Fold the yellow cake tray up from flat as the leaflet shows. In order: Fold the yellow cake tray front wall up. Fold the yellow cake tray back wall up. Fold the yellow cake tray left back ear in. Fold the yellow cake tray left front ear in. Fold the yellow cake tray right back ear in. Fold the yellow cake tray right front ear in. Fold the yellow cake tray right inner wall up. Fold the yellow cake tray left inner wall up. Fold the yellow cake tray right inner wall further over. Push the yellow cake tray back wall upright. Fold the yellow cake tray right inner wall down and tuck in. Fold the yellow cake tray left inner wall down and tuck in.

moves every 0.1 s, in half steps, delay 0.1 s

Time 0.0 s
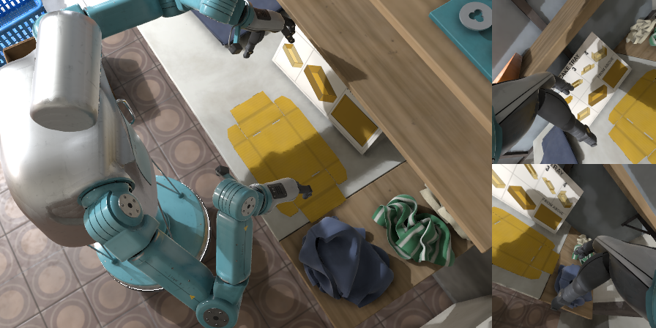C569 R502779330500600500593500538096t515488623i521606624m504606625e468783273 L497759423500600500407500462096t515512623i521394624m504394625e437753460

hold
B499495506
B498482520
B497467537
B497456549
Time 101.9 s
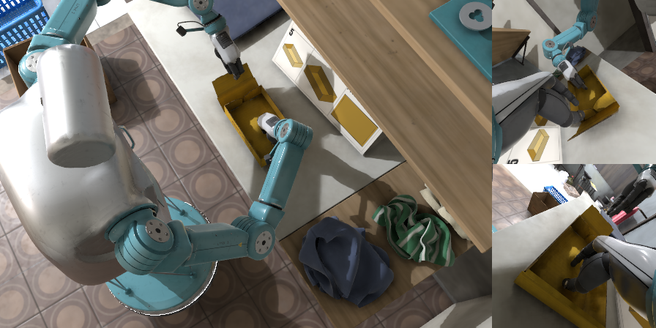C569 R496836396500600501447499585018t513524624i515571625m507543574e485799313 L470812438513597482444522580008t515470624i515438625m506456574e385754472

L455532583471504482500i500499500
Rt505500501i500499500 L462558570472500484500e479572487
L474572547480500489500e499576478
L485568522487500494500e508562477
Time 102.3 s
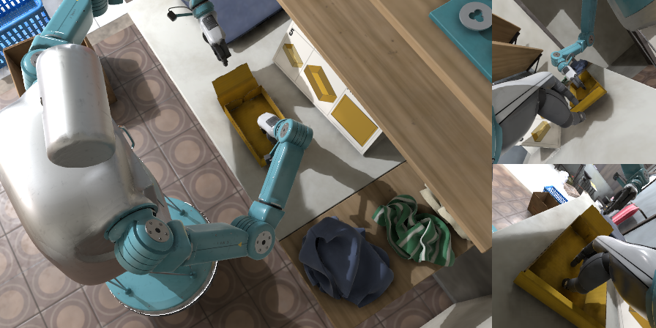C569 R496836397500600501447499585018t513524624i515570625m507543574e485799313 L462818453524590463453544577010t515471624i515436625m506456574e378766471

L495546507494500497500e511538482
Rt505500500 L501522502e507518492
hold
hold
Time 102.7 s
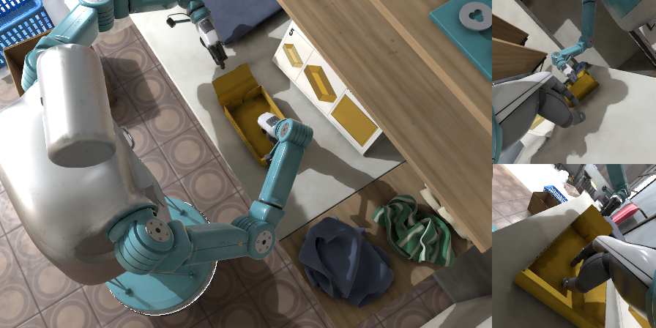C569 R497836397501600501447500585018t514524624i515570625m507543574e485799313 L459827455527586457455551573011t515472624i515436625m506456574e380775467

hold
hold
Rt506500501 L517496470
L535492441e503514494
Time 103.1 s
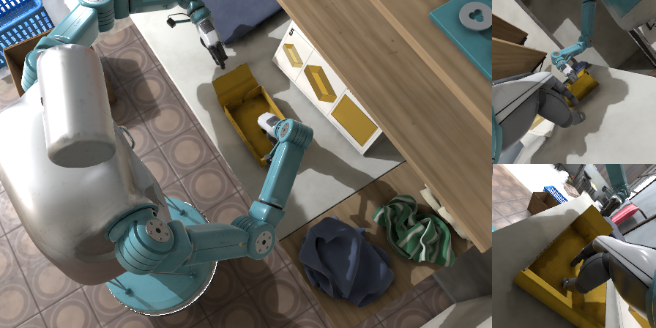C569 R496836397501600501447499585018t514524624i515570625m507543574e485799313 L460827455527586457455550574011t515472624i515436625m506456574e380775467

L544488427e509514492
L545484429
L545478429
L544478431
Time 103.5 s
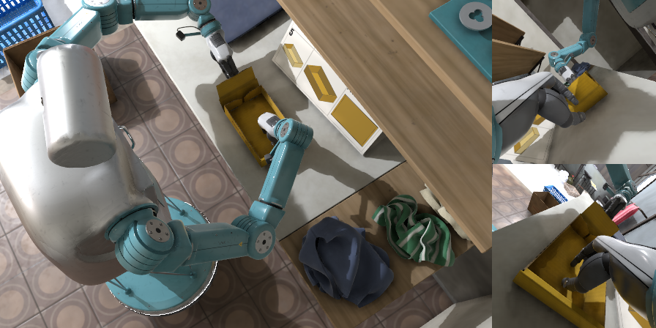C569 R497836397501600501447500585018t515524624i515570625m507543574e485799313 L469824440526587457455550574011t515472624i515436625m506456574e382777466

L538494437501500502500
Rt506499500 L534514446505500504500e531502489
L522528462515502510500e531490494
L512532477527502515500i499496501e528478500
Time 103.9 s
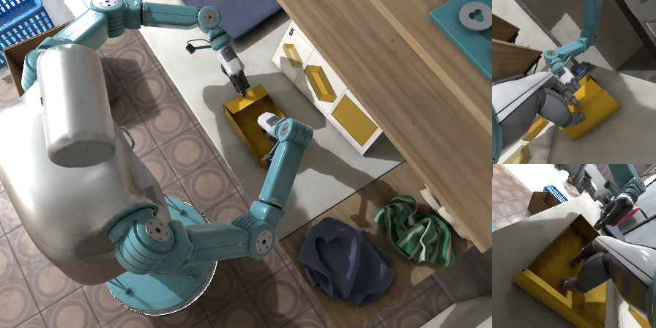C569 R497836397501600501447500585018t515524624i515570625m507543574e485799314 L477824427524588460454547575009t515472624i516438625m506456574e387778464

L507528489530500517500i499497501e527470503
Rt506499501 L506524494531498519500
L504518495532500521500i500498500
L504514495531500519500t500499500
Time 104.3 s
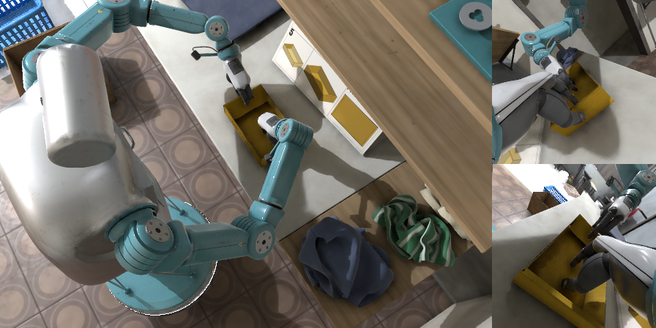C569 R497836397501600501447499585018t515524624i515570625m507543574e485799313 L478830425511597481449522583012t515472624i515434626m506456574e394772464

L505512497529500515500
L505510497524500514500i500501500
L503506498515500510500i500502500
hold
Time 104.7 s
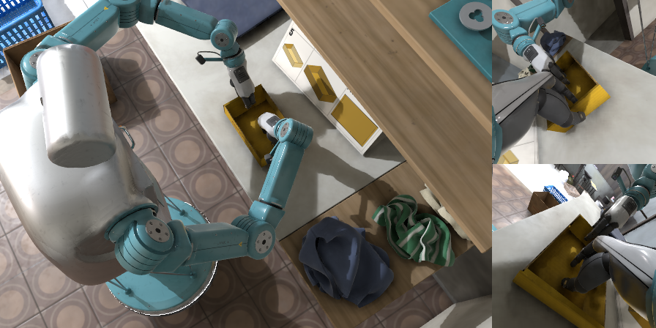C569 R497836397501600501447500585018t515524624i515570625m507543574e485798314 L478832425500600500448500585011t515471624i515433626m506456574e401765463

Ri499500500 Li500502500
hold
Lt500498500
L502502503t500495500
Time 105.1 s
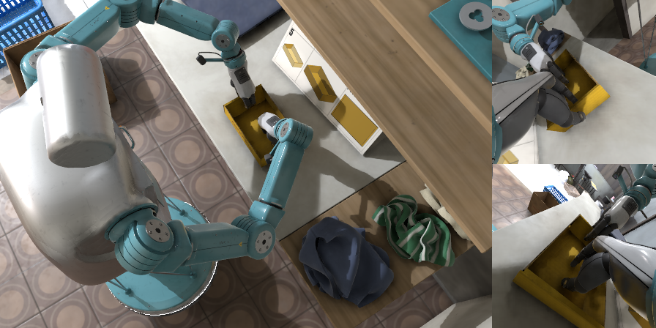C569 R497836397501600501447500585018t515524624i515570625m507543574e485798314 L478832425499600501448499585011t515471624i515434626m506456574e402765463

L501502506
L501502506499500498500t501490497i502513496m500500499
Rt507498501 L501502506496500498500t502479492i504526490m500500497
L501502506496500498500t503471486i506534484
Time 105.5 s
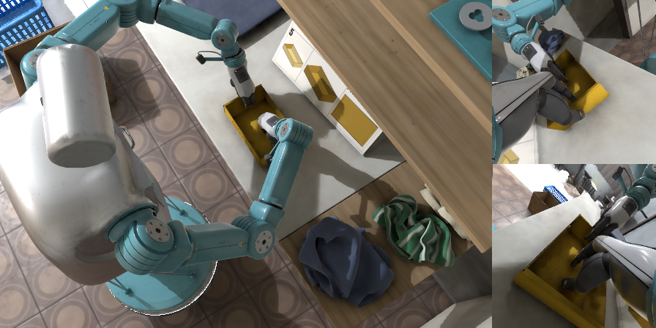C569 R497836397501600501447500585017t515524624i515570625m507543574e485798314 L478832426500600501448499585004t516466624i516438625m506456574e401765463

L500500504496500498500i506528487m500500497
L500500504496500498500t502473487m500500497
L502500503496500498500m500500497
Lt502474488i504520490m500500497
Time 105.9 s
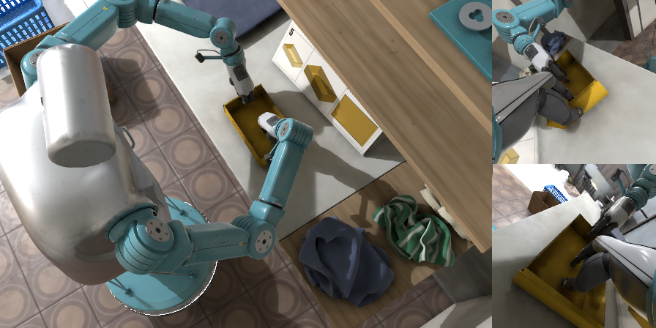C569 R497836397501600501447500585017t515524625i515570625m507543574e485798314 L477832427502600498448503585000t516462622i517447622m506456569e400766464

Rt506497500i501500500 Lm500500497
Ri501500501
L503500501m500500497
L503500501497500499500t502478490i504519491m500500497
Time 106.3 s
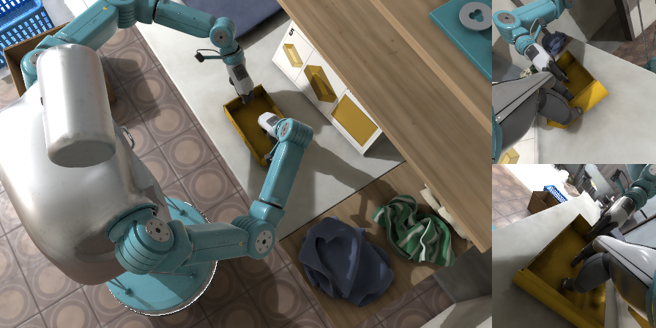C569 R497836397501600501447500585018t517523624i515569625m507543574e485798314 L477832427502600497448504585000t516461622i517446623m507456566e399766464

Rt503498500 L501500502491500496500t501482492i503515493
Rt502499500i500502500 L499502503486500492500t501485494i502512495m500499498
L501508502486500492500t501488495i502510496
Rt501499501 L503512501490500494500t500489496i500508497
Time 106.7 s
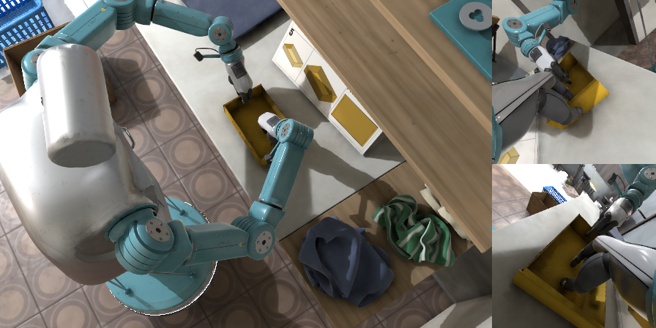C569 R497836397500600502447499585018t518523624i515569626m507543574e485799313 L477832427506599490448512585000t516461622i517446623m507455563e397769464

Rt501499501 L502518499494500497500t500490497i501507498
Rt501499501 L502524499t500491497i501506498
Rt501499501 L501528497t500492498i501506498
Rt500499501 L502528495
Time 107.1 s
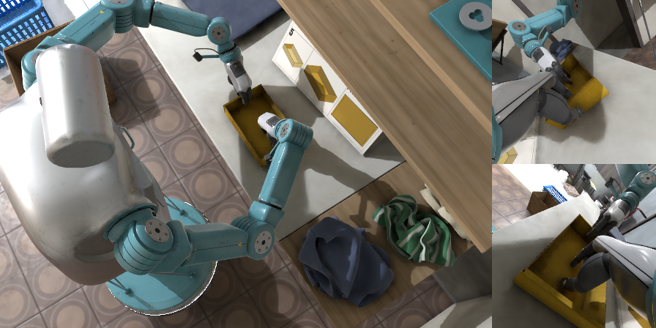C569 R497836397501600501447499585018t517523624i515570625m507543574e485799313 L478833427509599486448517584000t516462622i517445624m507455562e396771463

Ri501502500 L502532495t500493498i501507497e507506496
L500536496e508508493
L501536497i501505498
Rt501499500 L499536498
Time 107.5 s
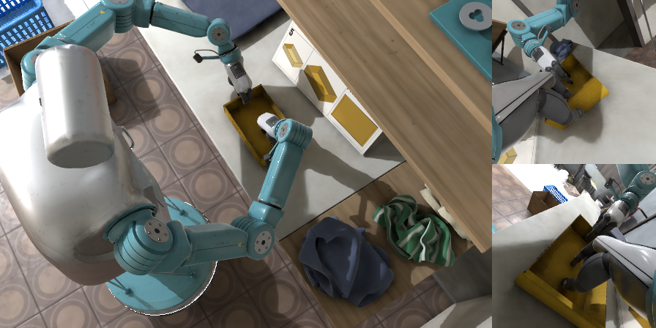C569 R496836396501600501447500585018t516524625i516571625m507543574e485799313 L478834427510599486448517584000t516464623i517447623m507454560e396771463

hold
hold
R502520495i500500501 L497524499t500495499i500502500m500500502
R502518495 L498514501t500499500i499500500m500500501
R502516496 L498504501501500506500t500501500i500499500
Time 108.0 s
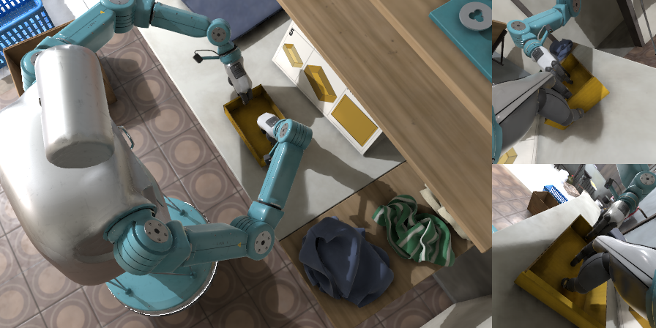C569 R496836396501600501447500585018t515524624i516571625m507543574e485799313 L478834427510599487449517584000t516464623i517447623m507454560e396771463

R502510496i499500500 L498496501503500505500t500502500i500499500
R502492496t500499501 L500482500505500504500t500503500i500498500
R502466496i499499500 L500466500507500505500t500503500i500497500
R500430500 L499448498507500505500t499508501i499490501m500500502
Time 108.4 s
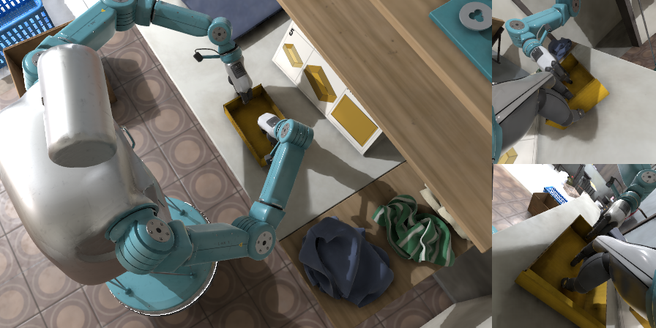C569 R496836396500600501447499585019t516524624i515571626m507543574e485799313 L478833427508599488448514584001t516466623i517445623m507454561e397769464

R500414496t499501500 L498436501507500505500t500508501i499489502m500501505
R509420479501500502500t499501499 L490434519501500502500t500507501i499490502m500501507e487458517
R519434461504500502500 L480436537496500498500t500504500i499494501m500502509
R531448445505500504500 L472436544494500497500m500501504
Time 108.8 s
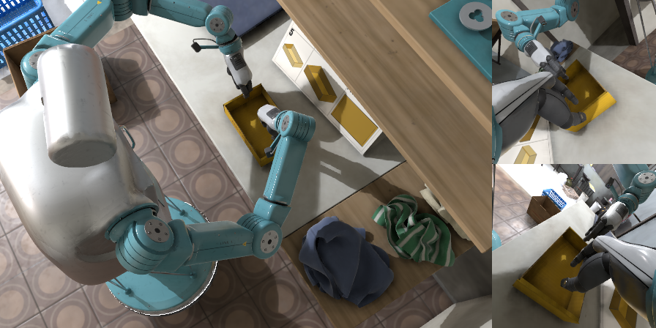C569 R497819394500600501447499585018t515523625i515570626m507543574e489794313 L477819429505600493448509585015t516474624i516434625m507455565e396761467

R540458436507500505500 L474438543494500497500i500498500m500500502
R544462431507500505500 L482452533495502498500i500499500m499500502
R540462433506500506500 L487468521496502500500
R530472448505500504500 L494486510
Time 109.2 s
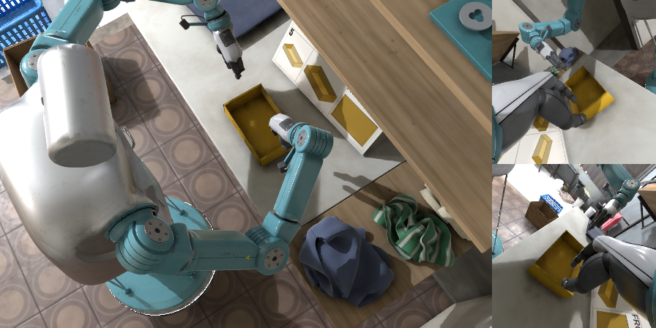C569 R505809381497600506447493585018t515524624i515570626m507543574e493791303 L471806437507599489448513585017t515476624i515431625m507456570e388756471

R519484464504500502500 Lm500500502
R510494481 Lm500500502
Lm500500502
R501500502
